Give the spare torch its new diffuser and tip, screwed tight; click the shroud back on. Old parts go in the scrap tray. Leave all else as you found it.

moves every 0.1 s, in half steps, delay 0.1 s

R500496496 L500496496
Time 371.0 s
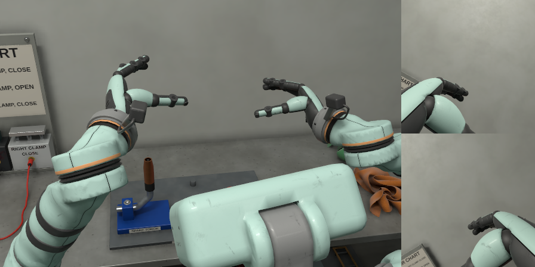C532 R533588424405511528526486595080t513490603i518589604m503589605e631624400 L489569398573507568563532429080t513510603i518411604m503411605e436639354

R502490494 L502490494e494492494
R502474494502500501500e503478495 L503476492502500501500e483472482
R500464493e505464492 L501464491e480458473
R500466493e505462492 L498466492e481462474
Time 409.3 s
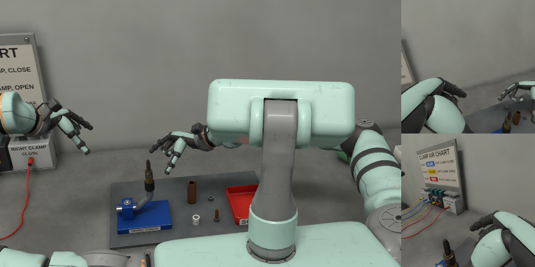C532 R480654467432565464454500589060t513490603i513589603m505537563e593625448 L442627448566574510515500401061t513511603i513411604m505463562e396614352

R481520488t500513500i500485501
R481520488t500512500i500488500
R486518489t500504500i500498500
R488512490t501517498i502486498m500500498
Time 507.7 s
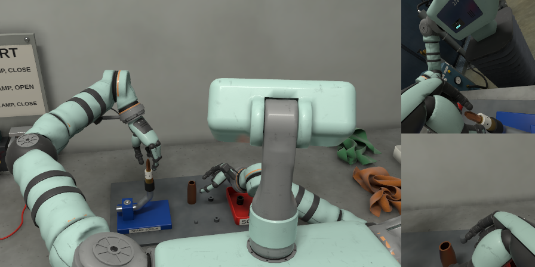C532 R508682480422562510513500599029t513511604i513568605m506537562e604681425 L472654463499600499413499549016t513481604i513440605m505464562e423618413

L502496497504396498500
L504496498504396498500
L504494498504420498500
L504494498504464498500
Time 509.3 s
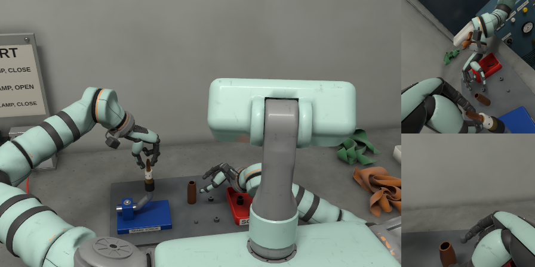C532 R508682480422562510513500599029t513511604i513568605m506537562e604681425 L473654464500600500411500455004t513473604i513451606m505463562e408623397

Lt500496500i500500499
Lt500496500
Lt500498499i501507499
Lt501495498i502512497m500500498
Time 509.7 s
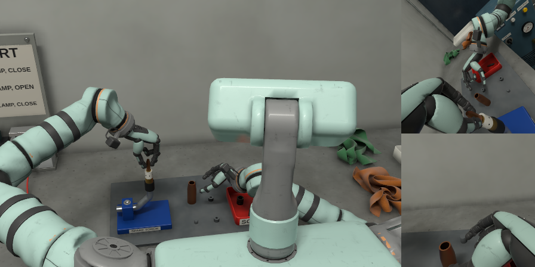C532 R508682480422562510513500599029t513511604i513568605m506537562e604681425 L473654464500600500411500455000t513470605i513450605m505463562e408623397

Lt500494497i502513496m500500497
hold
Lt500493498m500500497
L499498497500524500500i502509497
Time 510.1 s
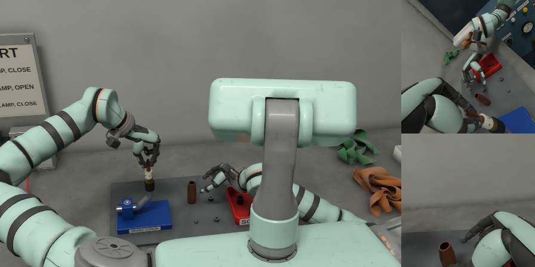C532 R508682480422562510513500599029t513511604i513568605m506537562e604681425 L473654464500600500411500455000t513470604i514453606m505463560e408623397

L499498497500566500500m500500497
L501498498500594500500
L501498498500604500500
L501498498502606501500t502493498i501510496m500500498
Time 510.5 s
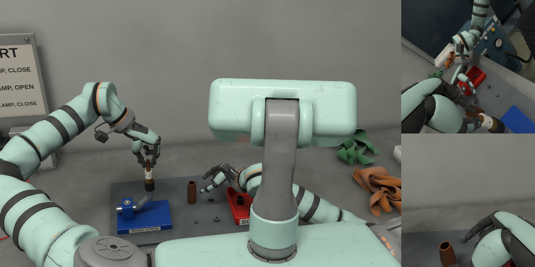C532 R508682480422562510513500599029t513511604i513568605m506537562e604681425 L473654464500600500400500496000t512470604i514453606m505463557e414623404

L501498498502604501500
L499498497501604503500
L498496499501606503500m500500498
L500496500501606503500
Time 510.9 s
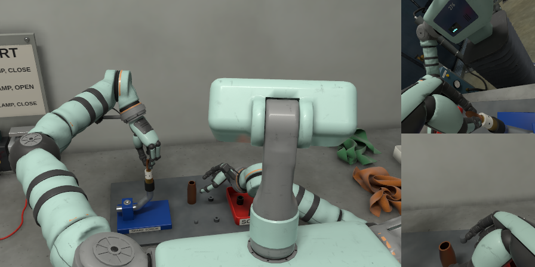C532 R508682480422562510513500599029t513511604i513568605m506537562e604681425 L473654464501600500428501570000t513470604i514453606m505463555e429615416

L501498498501604503500
L499496497501604503500
L498496499501604503500
L498496499502606504500
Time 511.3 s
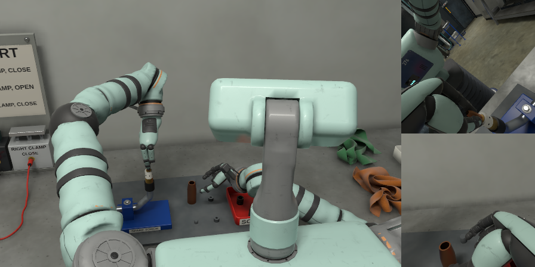C532 R508682479422562510513500599029t513511604i513568605m506537562e604681425 L473654464501600499500501600000t514469604i514452606m505463553e447602422

L498496499503606502500
L498496499502606501500
L498498499501606503500
L498496499502606501500e480472480
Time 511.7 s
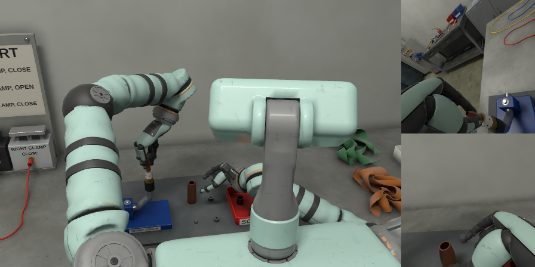C532 R508682479422562510513500599029t513511604i513568605m506537562e604681425 L473654464501600500572500569000t514469604i514452606m505463553e453592420

L500496500500606500500
L500496500500604500500
L500496500500604500500
L500496500501604498500
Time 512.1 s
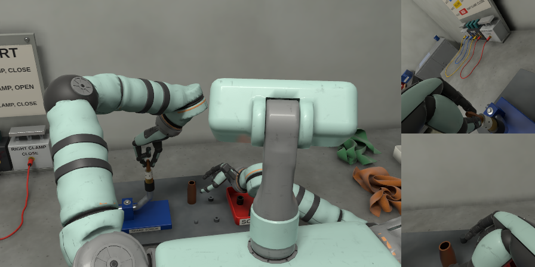C532 R508682479422562510513500599029t513511604i513568605m506537562e604681425 L473654464500600499600500495000t513469604i514452606m505463553e446586414

L501496498501602498500e423508460
L501496498501602498500
L501498498500602500500
L501498498500602500500
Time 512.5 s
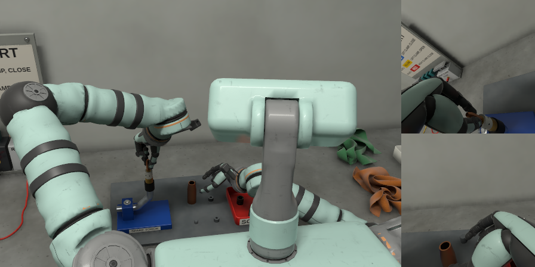C532 R508682480422562510513500599029t513511604i513568605m506537562e604681425 L473654464500600500565500424000t513470604i514453605m505463553e430586405

L501498498499604497500
L501496498499580497500
L501496498501536498500
hold
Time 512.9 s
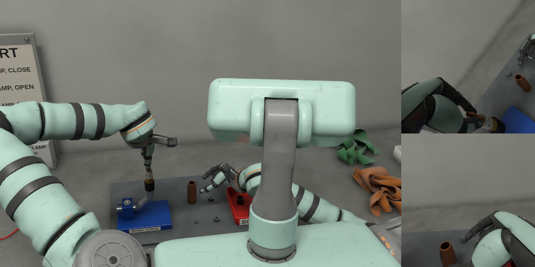C532 R508682480422562510513500599029t513511604i513568605m506537562e604681425 L473654464499600500498500400000t513470604i514453605m505463553e416592394

hold
hold
Lt500496499i500505499
Lt501500500i500501500
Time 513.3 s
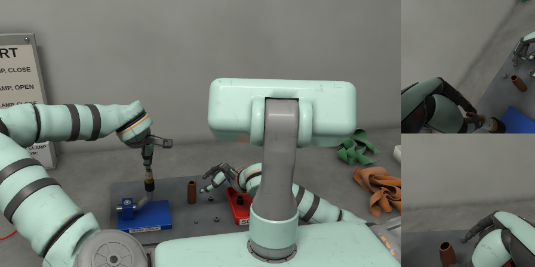C532 R508682480422562510513500599029t513511604i513568605m506537562e604681425 L473654464500600501495501400000t513470604i514453606m505463553e415593394

Lt500501500i500499500
Lt500502500i500498500
Lt500502500
Lt500503500i500497500
Lt500508500i500491500m500500503
Lt500507500i499491500
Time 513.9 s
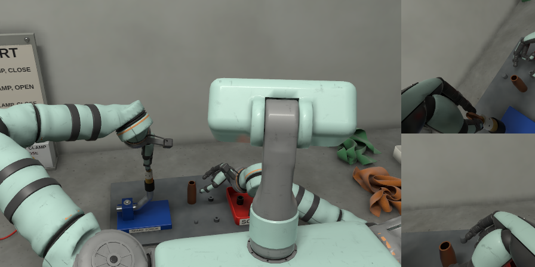C532 R508682480422562510513500599029t513511604i513568605m506537562e604681425 L473654464500600501495501400004t513473605i514451606m505463553e415593394

Lm500502504
Lm500500505
Lm500500505
Lm500499504
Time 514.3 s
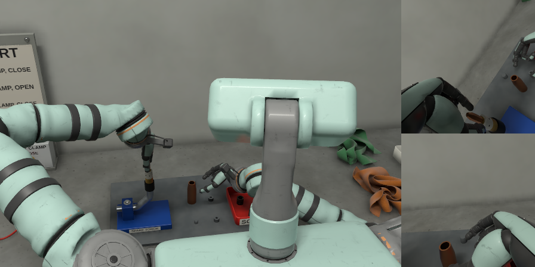C532 R508682480422562510513500599029t513511604i513568605m506537562e604681425 L473654464500600501495501400014t513480605i513442606m505465558e415593394

hold
hold
L499498497500476500500m500500501
L501498498498434499500
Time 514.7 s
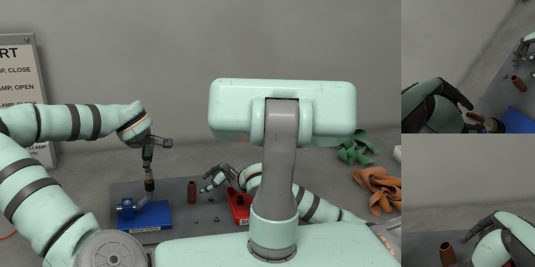C532 R508682480422562510513500599029t513511604i513568605m506537562e604681425 L473654464500600500498500400015t513480605i513441606m505464562e415593394

L504496498500406500500
L504496498501396503500
L503496499501394503500
L501496498499394502500
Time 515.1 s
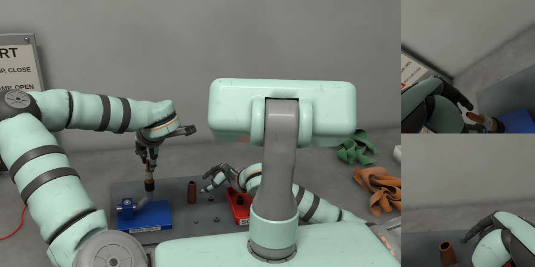C532 R508682480422562510513500599029t513511604i513568605m506537562e604681425 L473654464501600500563500422015t513480605i513441606m505464562e426588403

L501496498499394502500
L501496498501394503500
L500496496501396503500
L500498496502396501500
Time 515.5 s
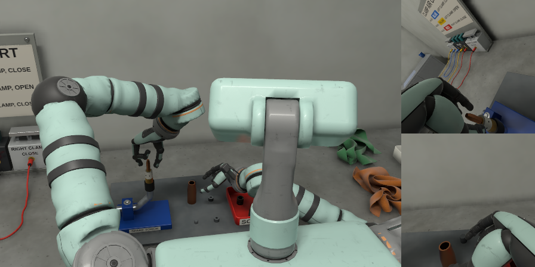C532 R508682480422562510513500599029t513511604i513568605m506537562e604681425 L473654464500600500598500482015t513480605i513441606m505464562e443586413

L501498498502396501500
L501498498500396500500
L499498497500396500500
L499498497500398500500
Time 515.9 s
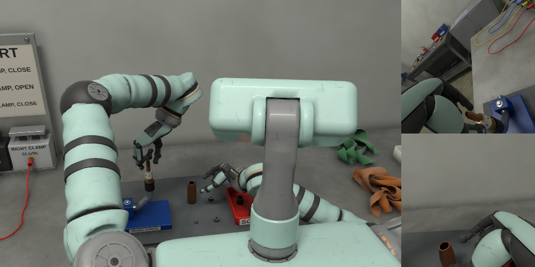C532 R508682480422562510513500599029t513511604i513568605m506537562e604681425 L473654464500600500574500567015t513480605i513441606m505464562e453591419

L498498496500398500500
L498498496500398500500
L499498497500398500500
L499500494501398498500e428564494
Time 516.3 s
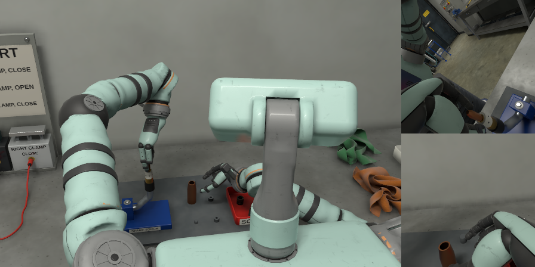C532 R508682480422562510513500599029t513511604i513568605m506537562e604681425 L473654464499600500504500600015t513480605i513441606m505464562e450599422

L499500494501396498500
L498498496501396498500
L498498496501396498500
L500498496501396498500
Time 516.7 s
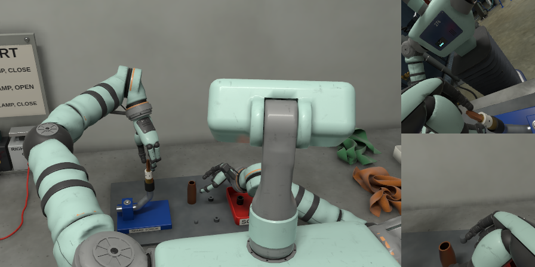C532 R508682480422562510513500599029t513511604i513568605m506537562e604681425 L473654464499600500431500572015t513480605i513441606m505464562e432613418

L502496497503396499500
L501496498503396499500e436544444
L501496498504396498500
L503496499504396498500
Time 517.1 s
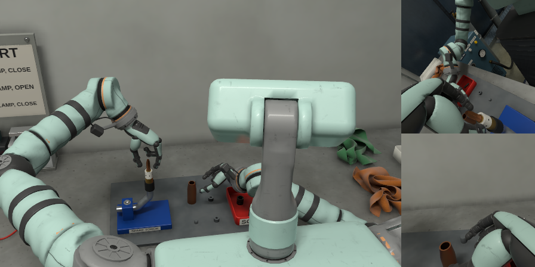C532 R508682479422562510513500599029t513511604i513568605m506537562e604681425 L472655464499600499400499500015t513480605i513441606m505464562e416623407

L504494498504420498500
L504494498504462498500
hold
L503496499
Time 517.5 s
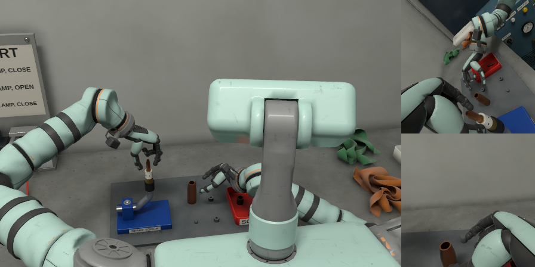C532 R508682479422562510513500599029t513511604i513568605m506537562e604681425 L473654464500600500411500454015t513480605i513441606m505464562e409625398

hold
Lt500495500i500507500
hold
Lt499495500i500508499
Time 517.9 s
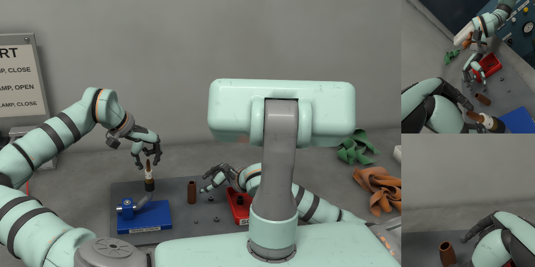C532 R508682480422562510513500599029t513511604i513568605m506537562e604681425 L473654464500600500411500454011t513478605i513444606m505464562e409625398

Lt500496500i501508499
Lt500496500i501507500
Lt500495500
Lt500495500i500499500
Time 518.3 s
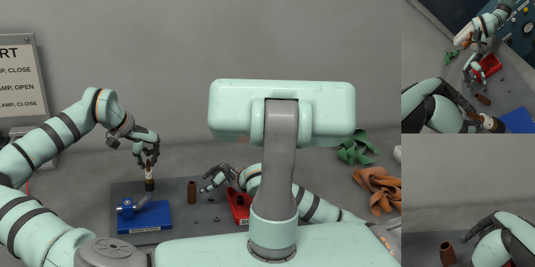C532 R508682480422562510513500599029t513511604i513568605m506537562e604681425 L473654464500600500411500454003t513473605i514452606m505464562e409625398

Lt500495500
Lt500498499i501506498
Lt500495498i501512497m500500498
Lt500493497i502514496m500500497
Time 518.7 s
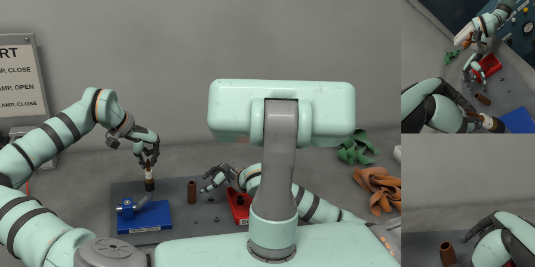C532 R508682479422562510513500599029t513511604i513568605m506537562e604681425 L473654464500600500411500455000t513470605i514452606m505464562e409625398

hold
L499498497500524500500t501492497m500500497
L498498496499564502500t501491497m500500497
L499498497499590502500
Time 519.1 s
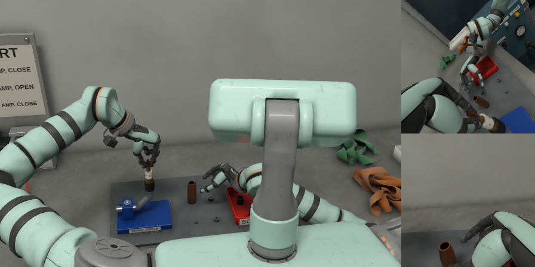C532 R508682480422562510513500599029t513511604i513568605m506537562e604681425 L473654464500600500405500468000t513470604i514453606m505464559e409625399

L499498497500600500500t501493498m500500497
L499498497500602500500
L499498497500600500500
L499498497500600500500t500493498m500500498
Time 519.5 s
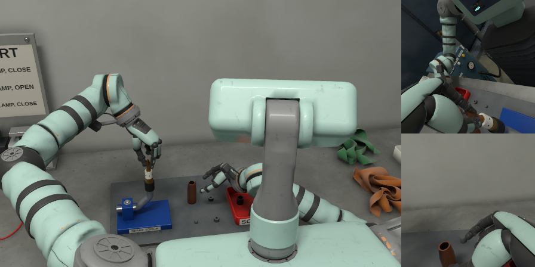C532 R508682480422562510513500599029t513511604i513568605m506537562e604681425 L473654464500600500409500542000t513470604i514453606m506464555e420621410

L498498499502600501500
L498496499502600501500
L498496499501602503500t501493498m500499499
L500498500501602503500
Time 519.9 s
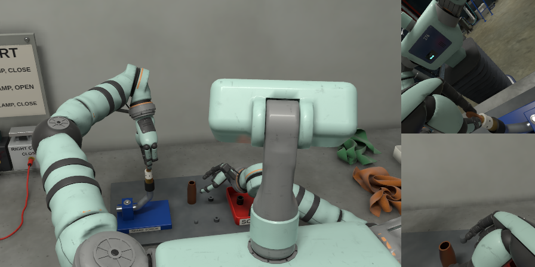C532 R508682479422562510513500599029t513511604i513568605m506537562e604681425 L473654464501600500464501593000t512470604i514453606m506463554e436610420

L500498500502600501500
L498496499502600501500
L498496499502602501500
L498498499502602501500
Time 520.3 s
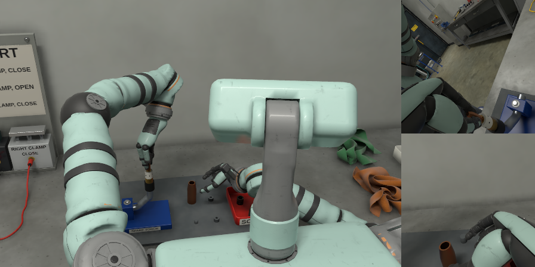C532 R508682479422562510513500599029t513511604i513568605m506537562e604681425 L473654464501600500538500592000t513469604i513452606m506463553e451598422

L500498500502602501500
L501496498502602501500
L501498498500602500500e475476479
L500498500500602500500
